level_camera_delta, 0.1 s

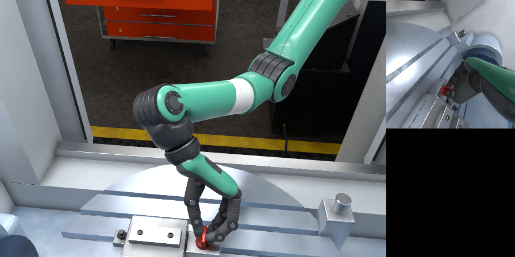R 27 598 382, -17 89 -42, 99 15 -8, 2, tips 22 47 152, 28 70 155, 5 68 154. Camera 1609, 0 66 75, 100 0 0

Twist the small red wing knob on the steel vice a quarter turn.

R500498500500500501498t500505499i501494498m500498499
